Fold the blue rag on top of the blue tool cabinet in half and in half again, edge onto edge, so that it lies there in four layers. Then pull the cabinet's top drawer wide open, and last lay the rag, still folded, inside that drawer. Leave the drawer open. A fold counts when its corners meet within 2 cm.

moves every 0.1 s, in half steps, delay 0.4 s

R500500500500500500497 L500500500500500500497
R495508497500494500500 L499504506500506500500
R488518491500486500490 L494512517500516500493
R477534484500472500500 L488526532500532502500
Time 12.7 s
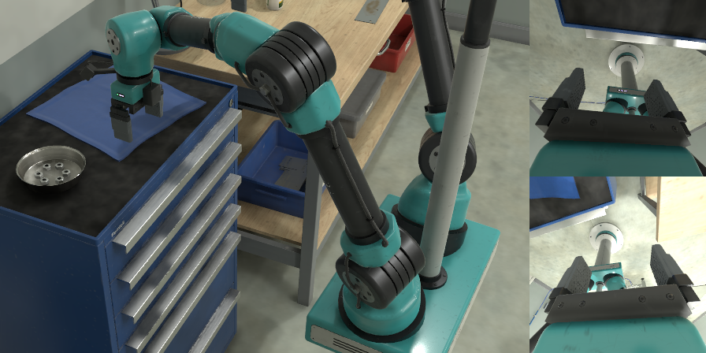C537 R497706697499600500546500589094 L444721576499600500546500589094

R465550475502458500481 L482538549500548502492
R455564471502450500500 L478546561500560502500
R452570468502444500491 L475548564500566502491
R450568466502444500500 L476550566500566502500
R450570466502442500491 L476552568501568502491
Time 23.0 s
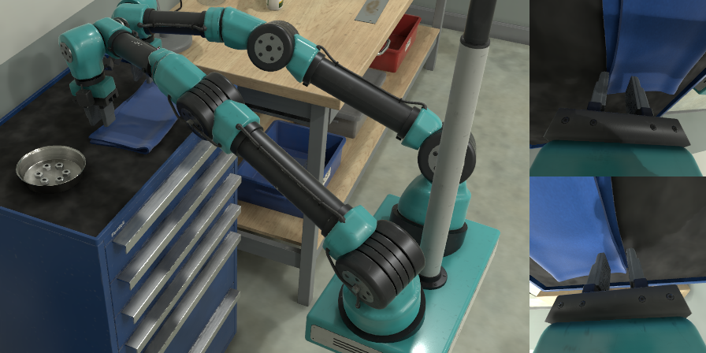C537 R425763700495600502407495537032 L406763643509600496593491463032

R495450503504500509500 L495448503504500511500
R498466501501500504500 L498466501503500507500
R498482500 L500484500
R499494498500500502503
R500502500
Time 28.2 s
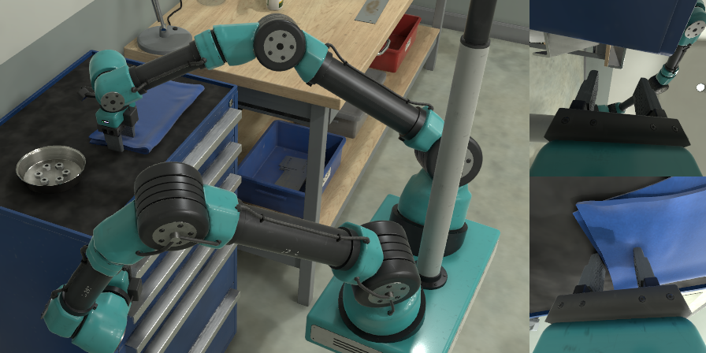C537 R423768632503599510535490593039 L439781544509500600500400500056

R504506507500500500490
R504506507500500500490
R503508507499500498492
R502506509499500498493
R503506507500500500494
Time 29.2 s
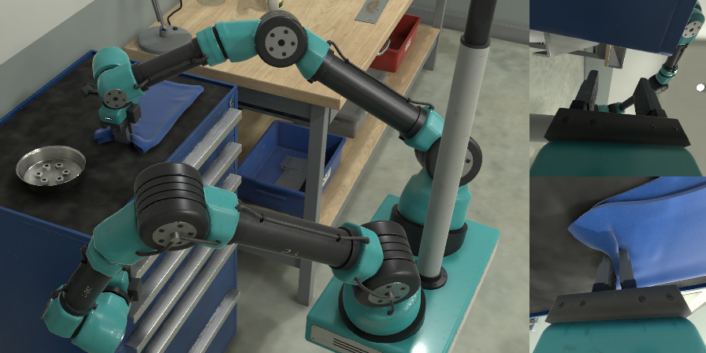C537 R424768636504599510535489593010 L439781543509500600500400500056

hold
R501498504496500499500
R504486509494500501500
R508464520487498505500
R510444529478498507500
R511432540471496510500
R514432544467494511500
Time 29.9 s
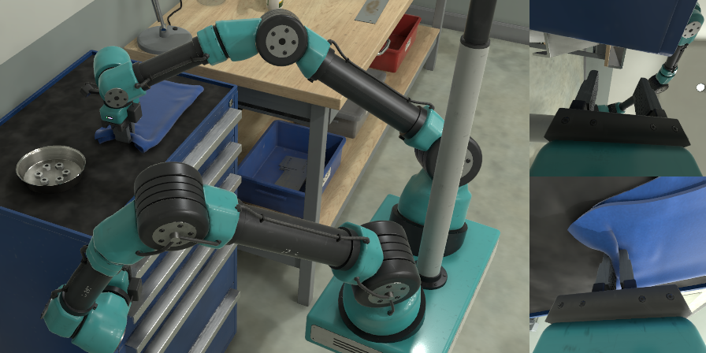C537 R425768636504600509535491593010 L439781544509500600500400500056

R518440554465494510500
R521452560465494510500
R522466563465492510500
R524478567463492510500
R525494569463492508500
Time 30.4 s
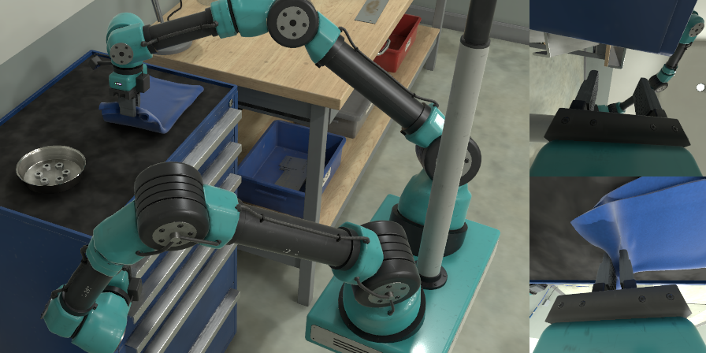C537 R429750648494598481530520593010 L439781543509500600500400500056

R527508572465490508500
R525526571465490508500
R525538571466492506500
R524546567470492505500
R520548556476494505500
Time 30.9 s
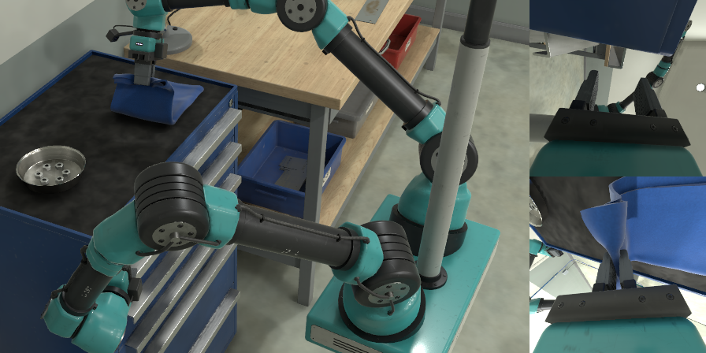C537 R436746667489585449519552583009 L439781544509500600500400500056

R516548547481494504500
R514546538483494502500
R510536527487496501500
R506524518494498501500
R503510507
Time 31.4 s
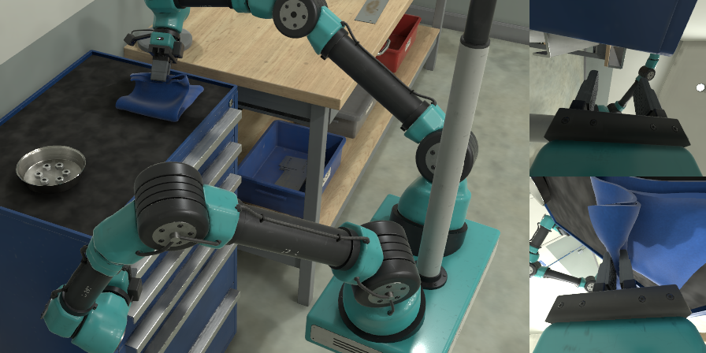C537 R441757682489570429511571569009 L439781544509500600500400500056

R501504502
hold
hold
R506496520498500500500
R510494535498502500506
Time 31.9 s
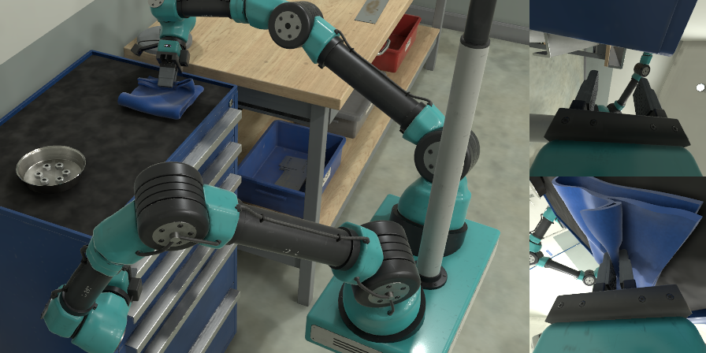C537 R443764688490564424508577564009 L439781544509500600500400500056

R508494528
R504494509502500500510
R503496505504498501509
R502494509506500499510
R506492520513500497500
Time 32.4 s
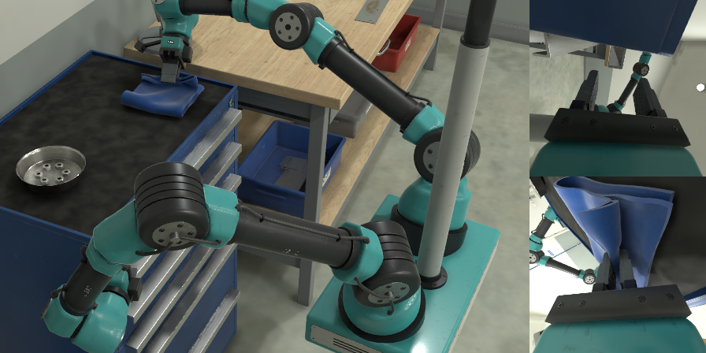C537 R445763693490564424509577563016 L439781544509500600500400500056

R509490531523500497516
R511488540534500495500
R513482542541504493525
R507474522543508491500
R500470500545514492535
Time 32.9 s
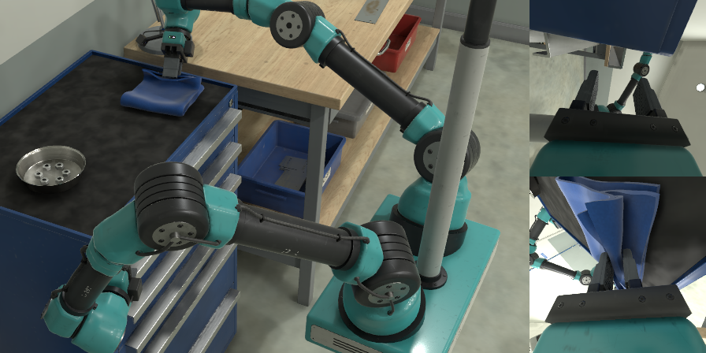C537 R447761699491574434510567573019 L439781544509500600500400500056

R492466482543516491500
R489464475541518491521
R489472477530514493500
R493480484519510496500
R497492493511506498500
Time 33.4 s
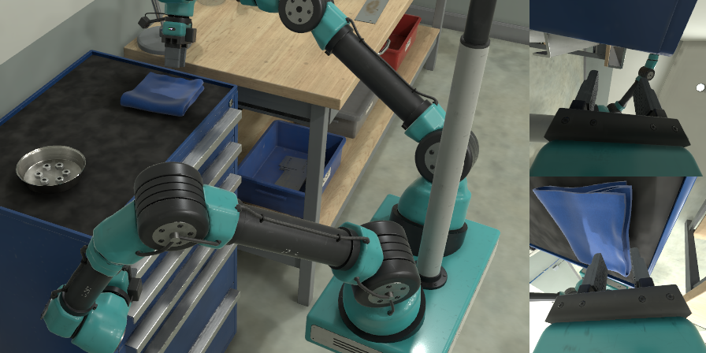C537 R447753700493595469524532592052 L439781544509500600500400500056

hold
hold
hold
L500500508
L502502519500500500495
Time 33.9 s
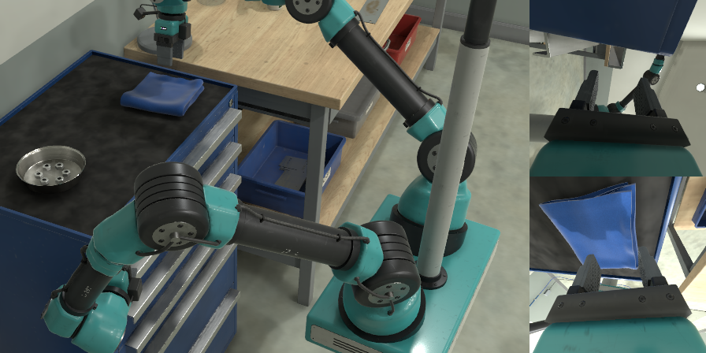C537 R446749698494598482531519593059 L439781544509500600500400500056

L503504531
L505504542500500500492
L506504546
L504504546500500500495
L503502540
L503502531
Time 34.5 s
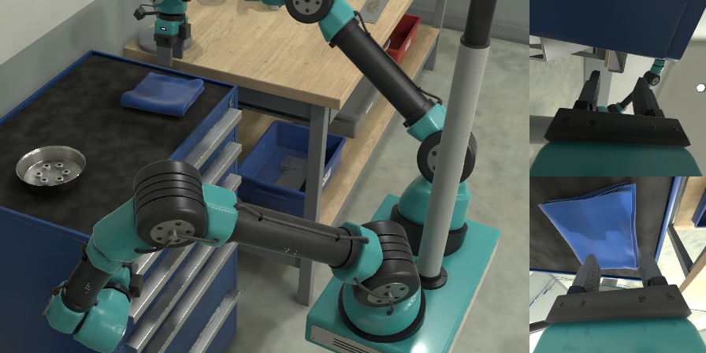C537 R446749698494598482531519593059 L440782550509500600500400500046

L503500523
L503500515
L501500506
hold
L500500500500500500460
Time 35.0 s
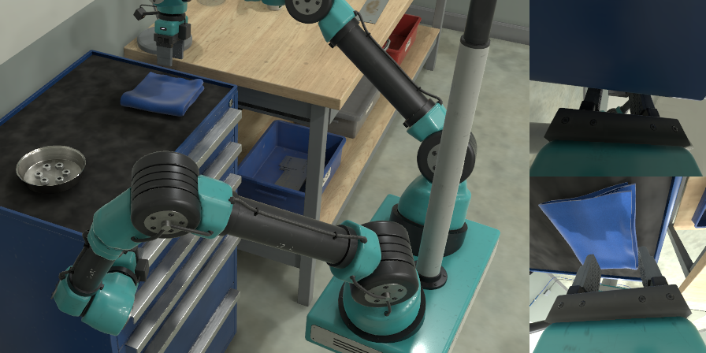C537 R446749698494598482531519593059 L441782560509500600500400500041

hold
hold
hold
hold
hold
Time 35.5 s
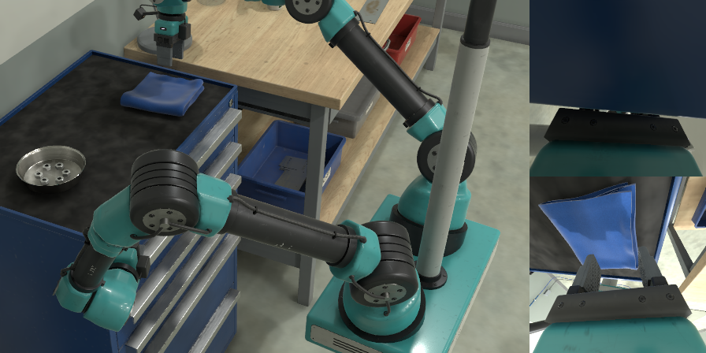C537 R446749698494598482531519593059 L441782561509500600500400500030

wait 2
L502498499
L507498497
L518498492
L536498486
L557498476
L571500469
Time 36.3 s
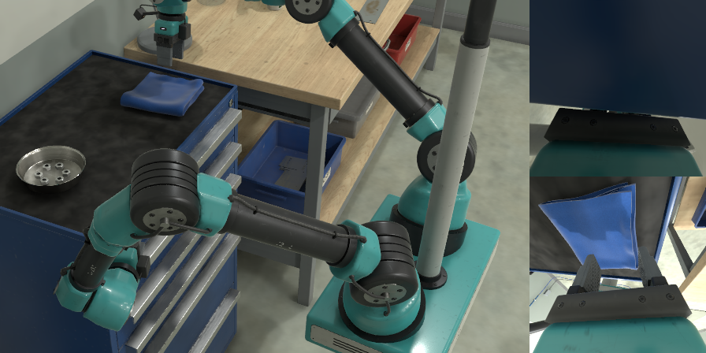C537 R446749698494598482531519593059 L441782561509501600500400501024

L579500467
L582500466
L584500464
L585500462
L587500463500502498500
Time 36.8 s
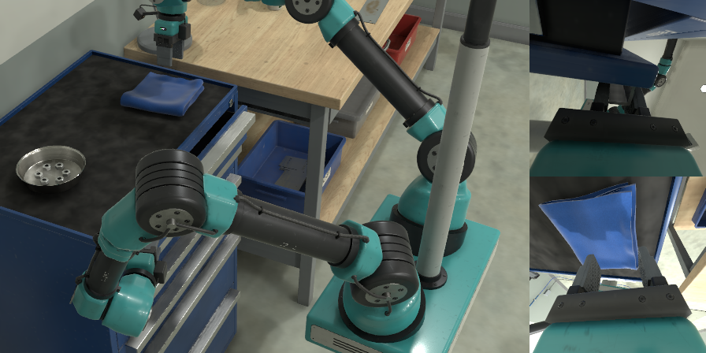C537 R446749698494598482531519593059 L456782555509501600501400501024

L585500462
L585500462
L585500462
L583500462
L582500464
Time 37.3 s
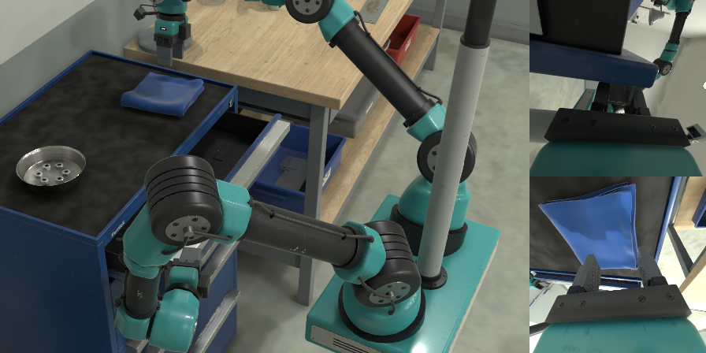C537 R446749698494598482531519593059 L480782545509501600501400501024

L582500464
L580500463
L569500467
L558500472
L542500479
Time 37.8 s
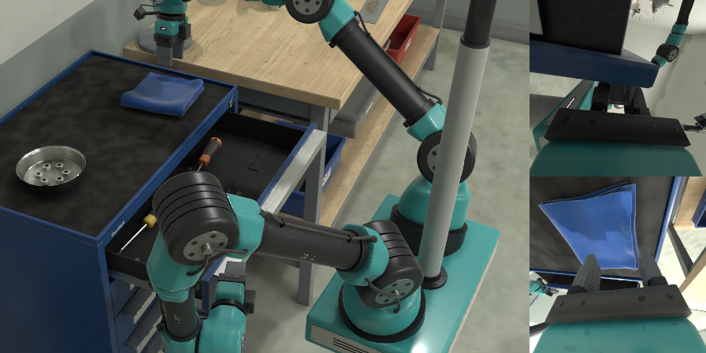C537 R446749698494598482531519593059 L501782537509501600501400500024

L524500485
L510500490
L503500495
hold
hold
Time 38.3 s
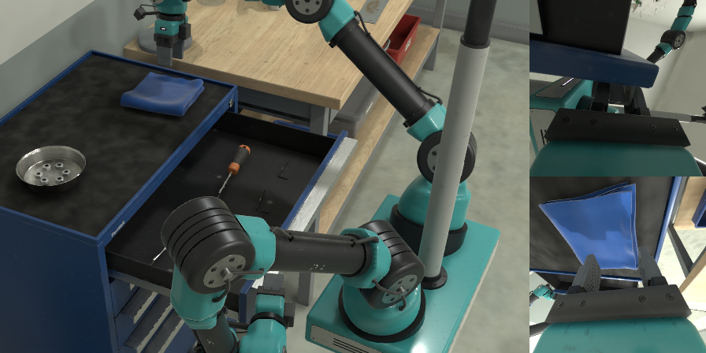C537 R446749698494598482531519593059 L517782530509500600501400500024

R500504500
R498526500
R498550500500498498500
R500560500
R498558501
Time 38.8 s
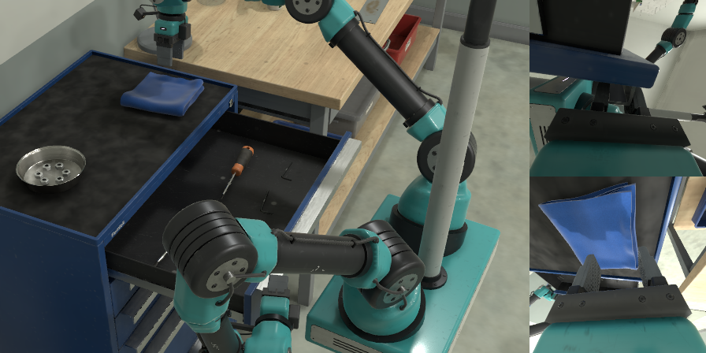C537 R446750698493598482531519593059 L518782530509500600500400500024

R498550501
R500542498
R500532498
R500522500
R500516498
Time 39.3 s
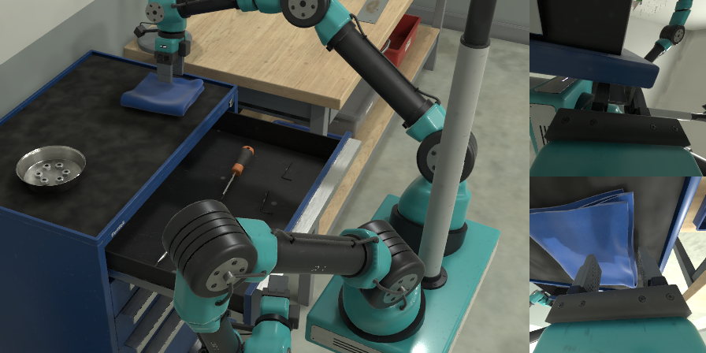C537 R445764698495598482530519593059 L518782530510500600500400500024

R500514498
R500510500
R500508500498500500497
R499506496494500501500
R498506491492500500489
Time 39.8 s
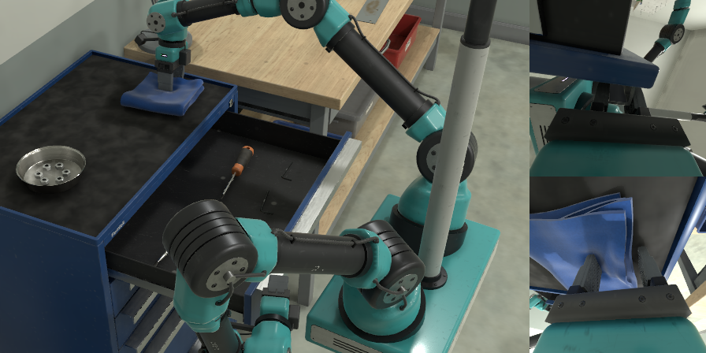C537 R445768698494598483530518594059 L518782530510500600500400500024

R497506487489500502500
R497506487487498503490
R495506487485498505500
R495504487483500504490
R495504485478500507500
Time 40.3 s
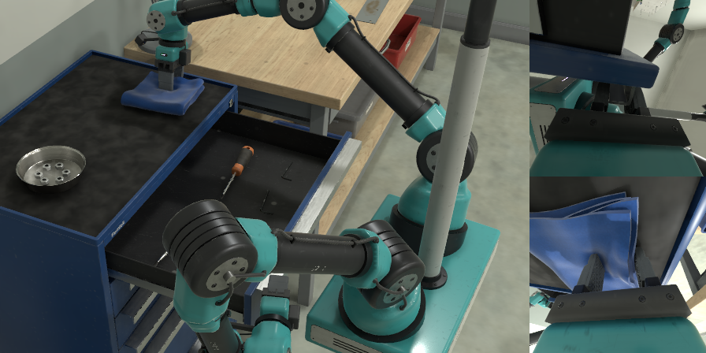C537 R445768697493597478530523592048 L518782530510500600500400500024

R497502487476498507490
R497506487481500504490
R494506488489500502490
R496506491496498501490
R497506495498498500491
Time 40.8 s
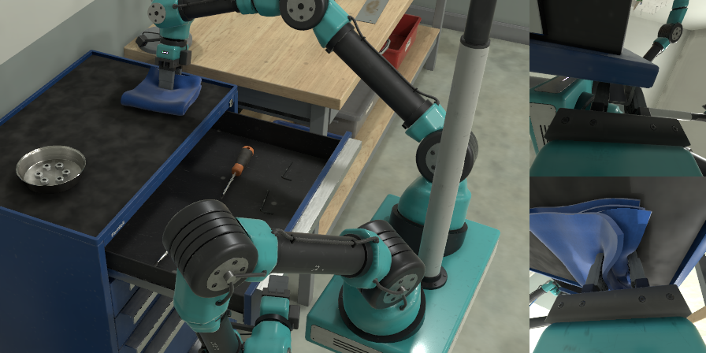C537 R444767694487591461528541587023 L518782530510500600500400500024

R499506498500500500491
R500506498500500500492
R500506498500500500492
R499506498500500500492
hold
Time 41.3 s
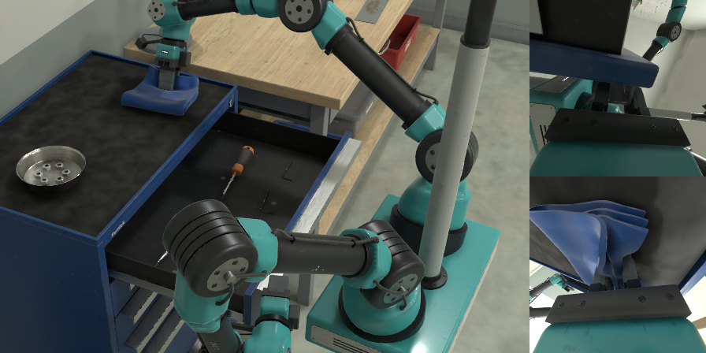C537 R443767693487590458527544586016 L518782530510500600500400500024

R500506498
L500500500500500500500
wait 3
R499498496
R497488493 L500500500500500500505
R496474489
R495460485 L500500500500500500511
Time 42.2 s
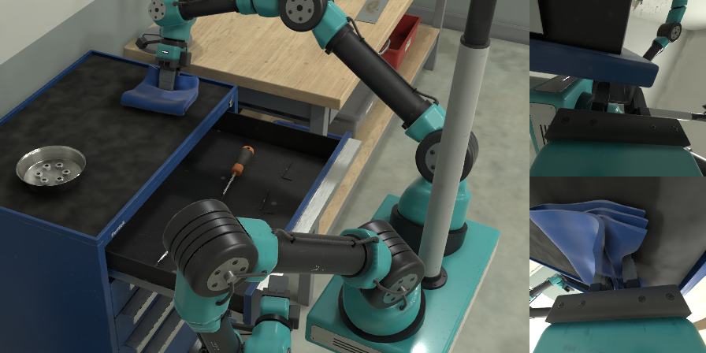C537 R443767693486590458527544585016 L518782530510501600500400500024

R495446476
R497436467 L499500498500500500513
R497432458 L496500489
R496430456 L493500476500500498506
R496432456 L489500457
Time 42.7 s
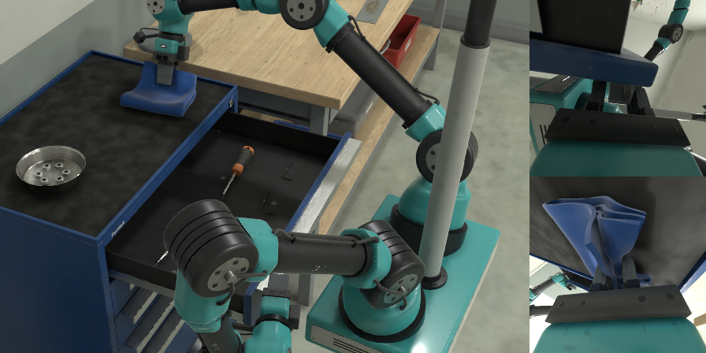C537 R443759689487590458527544586016 L518782530510501600500400501035

R495438458 L487500440
R497452469 L485492433
R498470481 L484484435502500500500
R500486490 L485466441
L485450451500500500503
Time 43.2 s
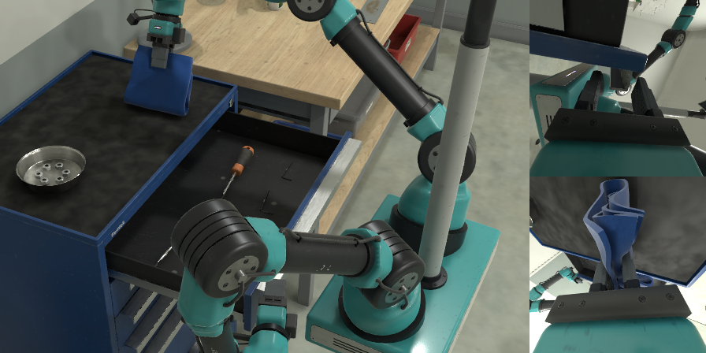C537 R442740677487590458527544586016 L516782520509501600500400501049

R500500502 L485442460
L486444464
L490456473
L493470484
L496484493
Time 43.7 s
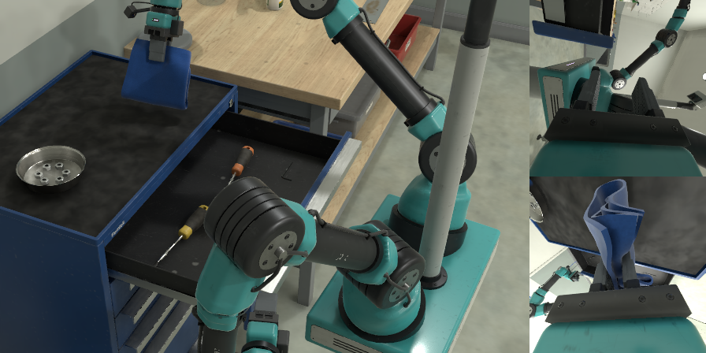C537 R442736674487590458527544586016 L511772505509501600499400501052

hold
L500500500502500500500
hold
hold
hold
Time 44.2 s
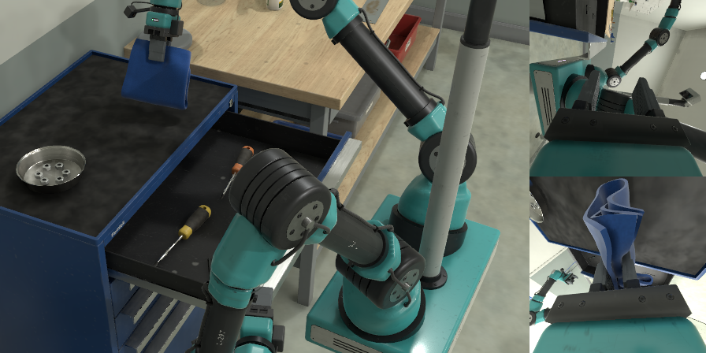C537 R441736675487590458527544586016 L510765501509501600500400501052

hold
hold
hold
hold
hold
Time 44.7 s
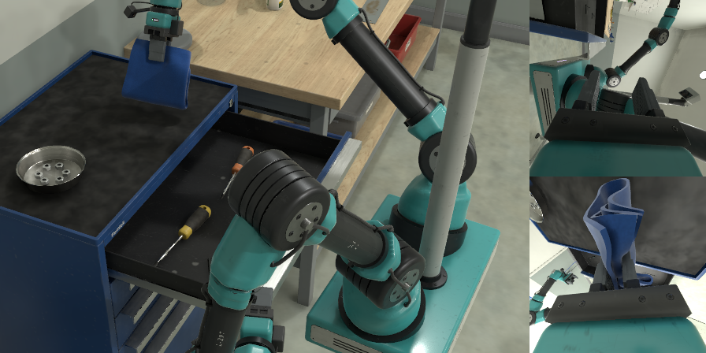C537 R441736675487590458527544586016 L510765501509500600500400500052

hold
hold
hold
hold
hold
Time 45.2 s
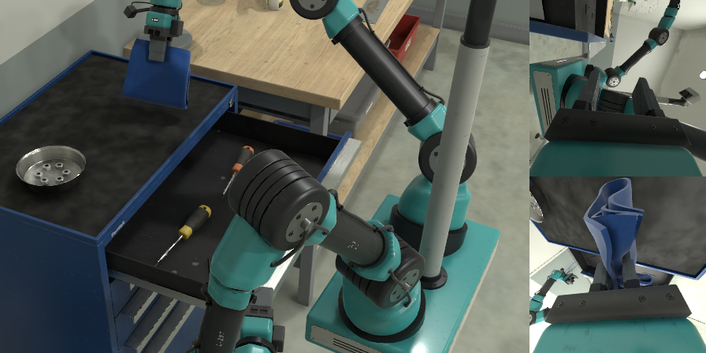C537 R441736675487590458527544586016 L510765501509500600500400500052

hold
hold
hold
hold
hold
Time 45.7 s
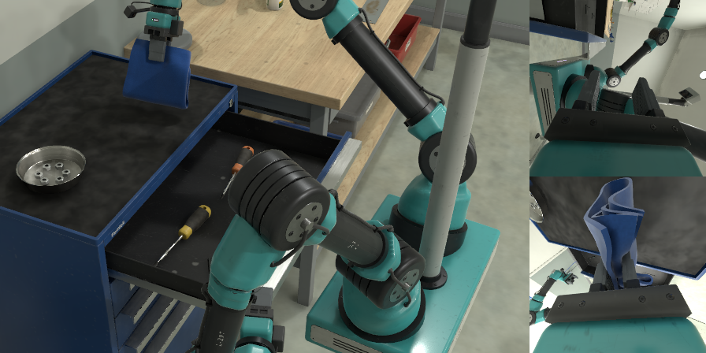C537 R441736675487590458527544586016 L510765501509500600500400500052

hold
hold
hold
hold
hold
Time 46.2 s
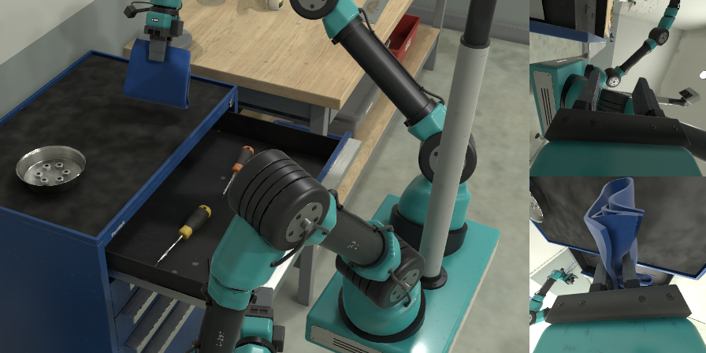C537 R441736675487590458527544586016 L510765501509500600500400500052

hold
hold
hold
hold
hold
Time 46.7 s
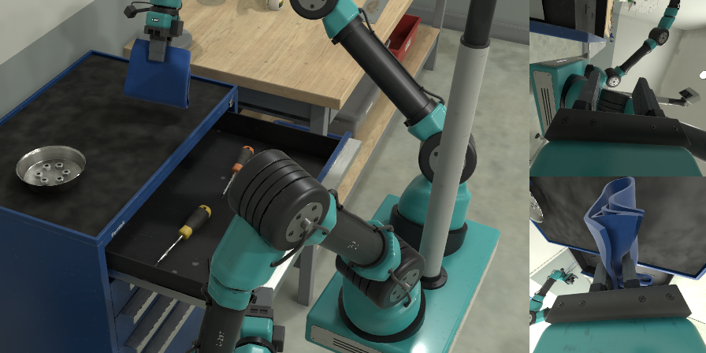C537 R441736675487590458527544586016 L510765501509500600500400500052

R507498485
R516498467499500498500
R527496445
R534498424499500498500
R541494413497500497500
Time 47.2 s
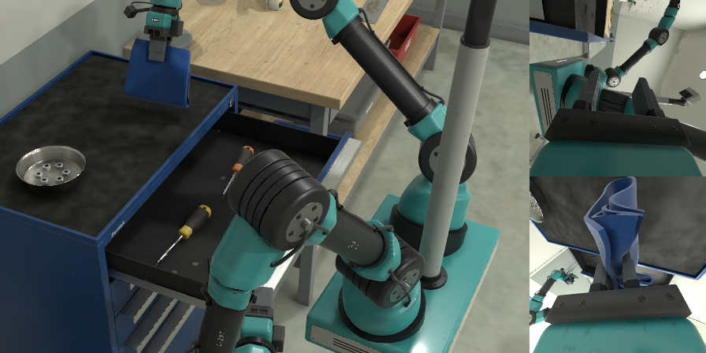C537 R443736672487590458527544585016 L510765501509500600500400500052

R543496409
R546494408497498497500
R546494406497498495500
R546496406497500495500
R544496406497500497500
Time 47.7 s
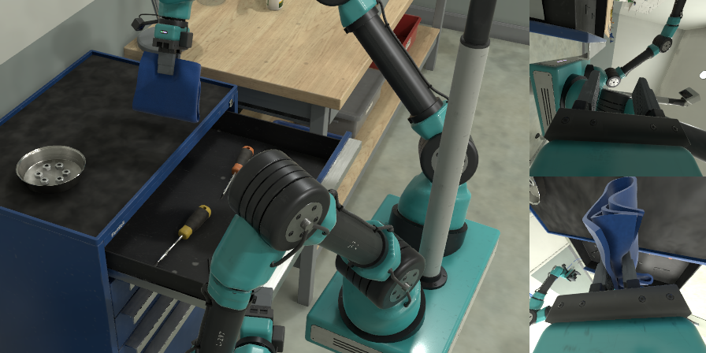C537 R453736650489589456528545585016 L510765501509500600500400500052

R544496407497498497500
R543494409497498497500
R544498407497500497500
R544502407497500497500
R543510409497498497500
